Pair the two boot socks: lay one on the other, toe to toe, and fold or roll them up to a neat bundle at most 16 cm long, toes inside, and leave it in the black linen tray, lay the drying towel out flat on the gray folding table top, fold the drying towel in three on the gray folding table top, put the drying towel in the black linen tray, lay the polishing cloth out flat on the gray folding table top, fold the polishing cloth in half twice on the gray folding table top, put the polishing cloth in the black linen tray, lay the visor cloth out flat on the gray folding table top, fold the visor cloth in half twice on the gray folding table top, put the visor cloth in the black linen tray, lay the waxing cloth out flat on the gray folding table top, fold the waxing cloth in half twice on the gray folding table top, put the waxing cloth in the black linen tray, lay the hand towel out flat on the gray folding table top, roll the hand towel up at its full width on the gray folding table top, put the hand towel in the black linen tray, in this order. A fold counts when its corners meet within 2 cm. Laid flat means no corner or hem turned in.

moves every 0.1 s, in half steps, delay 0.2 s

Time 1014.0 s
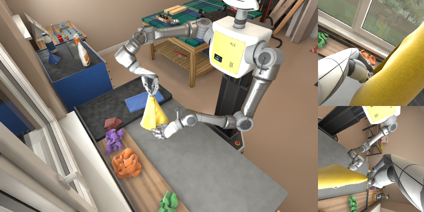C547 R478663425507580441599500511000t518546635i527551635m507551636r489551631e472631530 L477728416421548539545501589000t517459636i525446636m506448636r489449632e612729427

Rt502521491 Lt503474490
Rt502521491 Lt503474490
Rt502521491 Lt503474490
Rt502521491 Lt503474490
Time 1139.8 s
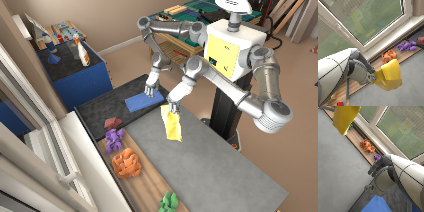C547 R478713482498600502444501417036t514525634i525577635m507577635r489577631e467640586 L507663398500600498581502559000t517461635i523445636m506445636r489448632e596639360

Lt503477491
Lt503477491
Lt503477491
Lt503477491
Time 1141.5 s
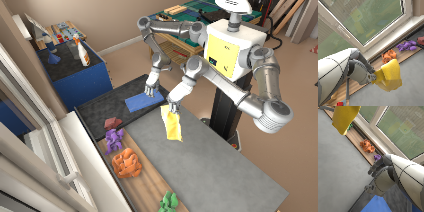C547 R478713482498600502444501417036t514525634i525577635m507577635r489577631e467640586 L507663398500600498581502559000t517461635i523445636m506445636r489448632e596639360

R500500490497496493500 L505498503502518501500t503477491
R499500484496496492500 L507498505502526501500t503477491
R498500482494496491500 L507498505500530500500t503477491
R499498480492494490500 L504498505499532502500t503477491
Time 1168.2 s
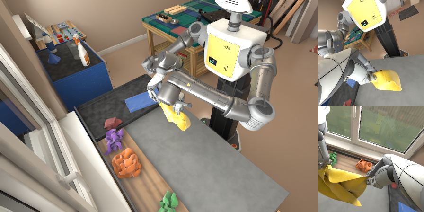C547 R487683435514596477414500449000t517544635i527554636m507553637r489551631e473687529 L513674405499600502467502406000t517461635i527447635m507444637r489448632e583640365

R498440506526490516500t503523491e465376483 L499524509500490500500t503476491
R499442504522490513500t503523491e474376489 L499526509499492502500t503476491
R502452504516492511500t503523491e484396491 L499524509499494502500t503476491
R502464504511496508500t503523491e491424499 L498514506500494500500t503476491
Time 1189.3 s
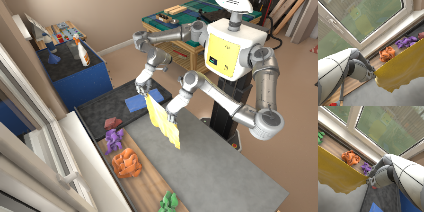C547 R468683448499600502419501441000t517544635i527555636m507553637r489551631e460647548 L504680398499600498580502559000t518455635i525447635m506450635r489448632e596654362

R484498489t502522491 L482498490t502479491 B489500500
R482498487t502522491 L481498489t502479491 B488500500
R480498486t502522491 L480498486t502479492 B486500501
R480498486t502522491 L480498484t502479492 B485500501
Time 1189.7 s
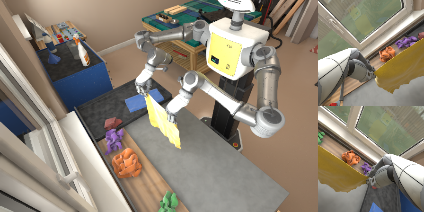C547 R468683448499600502419501441000t517544635i527555636m507553637r489551631e464647549 L504681398499600498580502559000t518455635i525447635m506450635r489448632e598654365

R479496485t502522491 L479496485t502479492 B485500500
R477496484t502522491 L479496485t502479492 B485500500
R475498483t502522491 L475498483t502479492 B484500500
R475500483t502522491 L474500482t502479492e485494504 B483500500
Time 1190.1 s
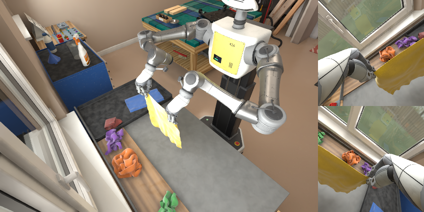C547 R468683448499600502419501441000t517544635i527555636m507553637r489551631e469647550 L505680398499600498580502559000t518455635i525447635m506450635r489448632e601654370

R475498483t502522491 L475498483t502479491 B483500500
R475498483t502522491 L477496484t502479491 B482500501
R475496483t502522491e501492481 L475496483t502479491 B483500500
R475498483t502522491 L477500481t502479492 B483500500
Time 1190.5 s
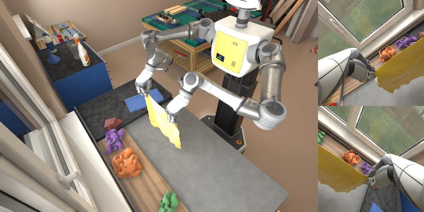C547 R468683448499600503419501441000t517544635i527555636m507553637r489551631e474648551 L504681398500600498580501560000t518455635i525447635m506450635r489448632e604652374

R475498483t502522491 L475500483t502479492 B483500500
R477500484t502522491 L476500486t502479492 B484500501
R478496487t502522491 L479496485t502479492 B485500500
R478498487t502522491 L479496485t502479492 B485500500
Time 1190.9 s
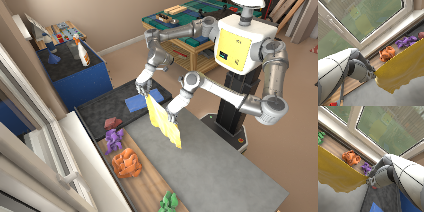C547 R469683448499600502419501441000t517544635i527555636m507553637r489551631e481646552 L505681398500600498580501560000t518455635i525447635m506450635r489448632e607652380

R480500486t502522491 L479498485t502479492 B486500500
R482498487t502522491 L482498487t502479492 B487500500
R484498489t502522491 L484498489t502479491 B488500500
R485498490t502522491 L485498490t502479491 B489500500
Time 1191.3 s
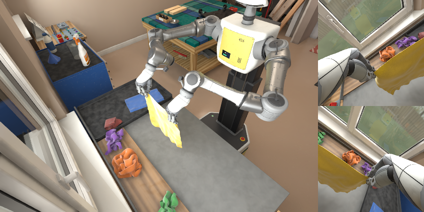C547 R469683448499600502419501441000t517544635i527555636m507553637r489551631e486646552 L505681398500600498580501560000t518455635i525447635m506450635r489448632e609652385

R487496491t502522491 L489498492t502479491 B491500500
R489498492t502522491 L490498493t502479492 B492500500
R492498494t502522491 L490498493t502479492 B493500501
R495498497t502522491 L493498495t502479492 B495500501
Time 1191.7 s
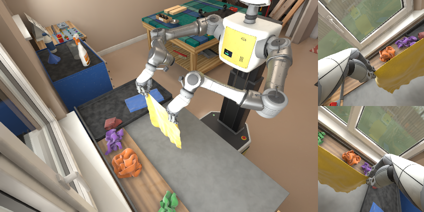C547 R469683448499600502419501441000t517544635i527555636m507553637r489551631e490646553 L505681398499600498580502560000t518455635i525447635m506450635r489448632e611651389

R498498499t502522491 L497496498t502479492 B497500500
R498498499t502522491 Lt502479492
Rt502522491 Lt502479492
Rt502522491 Lt502479491
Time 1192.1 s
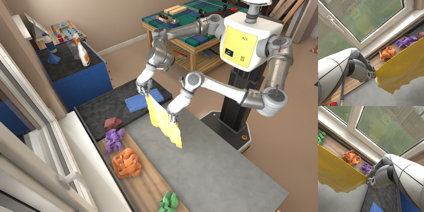C547 R469683448499600502420501441000t517544635i527555636m507553637r489551631e492646552 L506681398499600498580502560000t518455635i525447635m506450635r489448632e612651390

Rt502522491 Lt502479491
Rt502522491 Lt502479491
Rt502522491 Lt502479492
Rt502522491 Lt502479492
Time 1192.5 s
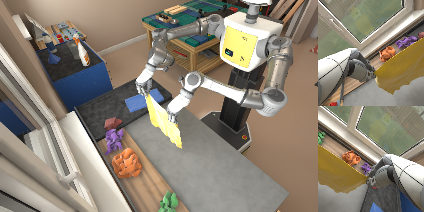C547 R469683448499600502420501441000t517544635i527555636m507553637r489551631e492646552 L505681398499600498580502560000t518455635i525447635m506450635r489448632e612651391

Rt502522491 Lt502479492
Rt502522491 Lt502479492
Rt502522491 Lt502479492
R503498502t502522491 Lt502479492
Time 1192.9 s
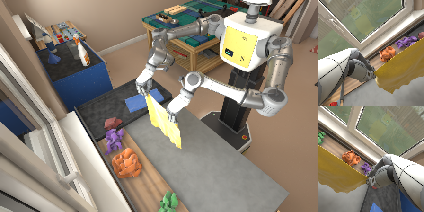C547 R469683448499600502419501441000t517544635i527555636m507553637r489551631e492646552 L505681398499600498580502560000t518455635i525447635m506450635r489448632e612651390

Rt502522491 Lt502479492
Rt502522491 Lt502479491
Rt502522491 Lt502479491
Rt502522491 Lt502479491
Rt502522491 Lt502479492
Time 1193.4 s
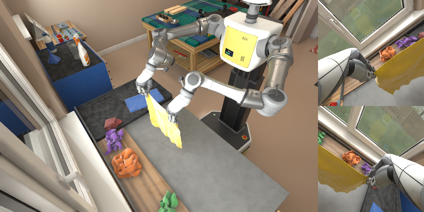C547 R469683448499600502420501441000t517544635i527555636m507553637r489551631e492646552 L505680398499600498580502560000t518455635i525447635m506450635r489448632e612651390

Rt502522491 Lt502479492
Rt502522491 Lt502479492
Rt502522491 Lt502479492
R492500494t502522491 L492500494t502479492
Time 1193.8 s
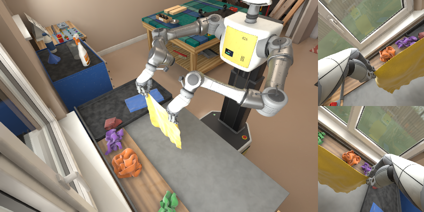C547 R469683448499600502419501441000t517544635i527555636m507553637r489551631e492646552 L505680398499600498580502560000t518455635i525447635m506450635r489448632e612651390

R471506482t502522491 L472506478t502479492
R451514468t502522491 L452516464t502479491
R440524460t502522491 L442524454t502479491
R443530463t502522491 L443530455t502479491
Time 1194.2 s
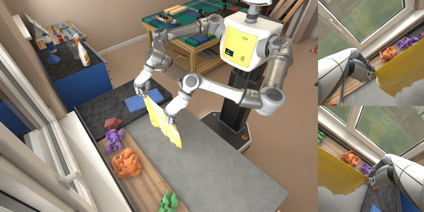C547 R465684445499600502419501441000t517544635i527555636m507553637r489551631e493646550 L501681395499600498580502560000t518455635i525447635m506450635r489448632e610651392

R460530474t502522491 L460530467t502479492
R481530489t502522491 L481530482t502479492
R500532503t502522491 L501530498t502479492
R520534517t502522491 L521532515t502479492
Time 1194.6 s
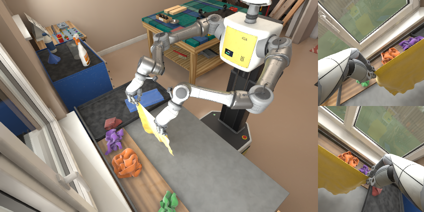C547 R454691438500600503420502441000t517544635i527555636m507553637r489551631e495648541 L491688386500600499580501560000t518455635i525447635m506450635r489448632e601652397

R541534529498500503500t502522491e494524533 L543532530t502479492e533526484
R554532538t502522491 L556532539498500503500t502479492
R559526541498500503500t502522491 L559528544498500503500t502479491
R559524541498500503500t502522491 L558528546498500503500t502479491
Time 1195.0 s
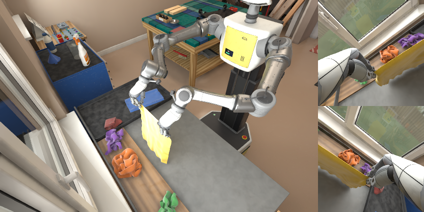C547 R459698442498600502420499441000t517544635i527555636m507553637r489551631e495653545 L496695390499600497580503560000t518455635i525447635m506450635r489448632e605657395

R556524539498500503500t502522491 L555526541498500503500t502479491
R553528540498500503500t502522491 L551528538497500505500t502479492e538526488
R550534537497500505500t502522491 L550530533497500505500t502479492
R548538536495500507500t502522491e505530535 L550536533497500505500t502479492
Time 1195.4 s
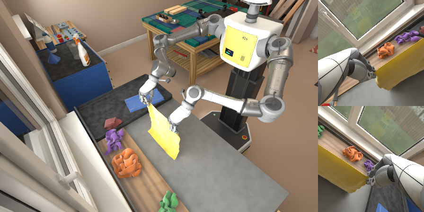C547 R471704450495600499420495441000t517544635i527555636m507553637r489551631e494659556 L507701399495600495580507560000t518455635i525447635m506450634r489448632e615664392

R546540532495500507500t502522491 L546540532495500507500t502479491
R545544529495500507500t502522491 L545544534495500507500t502479491
R544550528495500507500t502522491 L544548531495500507500t502479491
R541550529494500508500t502522491 L544550531494500508500t502479491
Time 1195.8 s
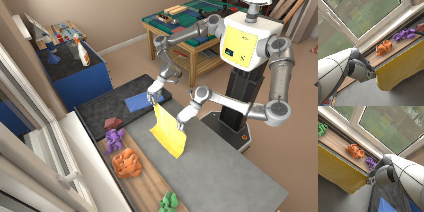C547 R480712457490599495420489441000t517544635i527554636m507553636r489551631e494666564 L517709406490599491579514559000t518455635i525447635m506450634r489448632e624670390

R541552532494500508500t502522491 L544552531494500508500t502479491
R541552532494500508500t502522491 L544554531495500507500t502479491
R541550532495500507500t502522491e516540526 L543554530495500507500t502479491e532542510
R544550531495500507500t502522491 L541552532494500508500t502479491
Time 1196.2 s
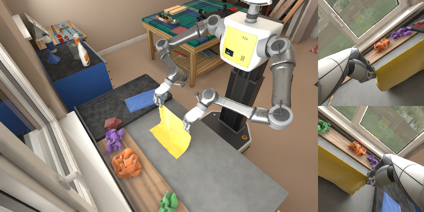C547 R488723463484598491421482442000t517544635i527554636m507553636r489551631e498676571 L526720412484598487578521559000t517456635i525448635m506450634r489448632e632680391

R546550532494500508500t502522491 L543550533494500508500t502478491
R549550532494500508500t502522491 L545550534494500508500t502478491
R547550531494500508500t502522491m499492496e527542524 L545552534494500508500t502478491
R544550531494500508500t502522491 L543552533494500508500t502478491
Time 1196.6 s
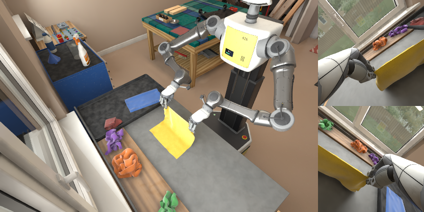C547 R497734470478597487422475443000t517544635i527554636m507553636r489551631e502686577 L534731419479596483577527558000t517456635i525448635m506451634r489448632e640690394

R544550531493500510500t502522491 L541550532494500508500t502478491e535536520
R544550531493500510500t502522491 L543550530493500510500t502478491
R544548531494500508500t502522491 L543548530493500510500t502478491
R541548532494500508500t502522491e528532522 L545548529494500508500t502478491
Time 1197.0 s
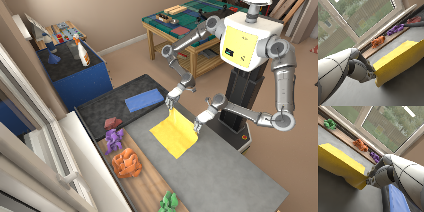C547 R506745476472594483424467444000t517544635i527554636m507553636r489551631e508695583 L543741425473594478575535556000t517456635i525448635m506451634r489448632e648699399

R543548530494500508500t502522491 L545546529494500508500t502478491
R543546530494500508500t502522491 L547548531494502508500t502478491e537526521
R543544533494500508500t502522491 L549546532493500510500t502478491
R541540532494500508500t502522491 L545538529494500508500t502478491
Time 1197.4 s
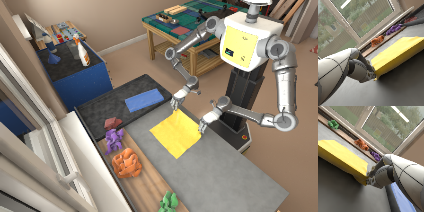C547 R514755482466592478426460446000t517544635i527554636m507553636r489551631e515703588 L552752432467591474573542554000t517456635i525448635m506451634r489448632e657707405

R535532527495500507500t502522491 L537530524495500507500t502478491e525516517
R523520519497500505500t502522491 L524518514t502478491
R509510509t502522491 L510510507499500502500t502478491
R503502502t502522491 L503502502t502478491
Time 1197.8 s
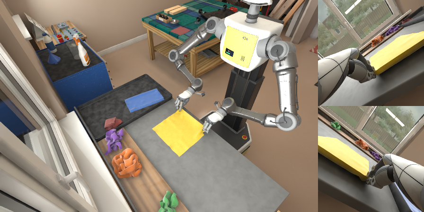C547 R522762488461589475429454447000t517544635i527554636m507553636r489551631e522709593 L561759437462588470570548553000t517456635i525448635m506451634r489448632e664711409

Rt502522491 Lt502478491
Rt502522491 Lt502478491
Rt502522491 Lt502478491
Rt502522491 Lt502479491
Rt501513494i496494497m499499497r500506501 Lt501487495i499502499m501497500r500495501
Rt498495499i499510501m500513501r500518501 Lt498505499i502487502m501484502r499483501
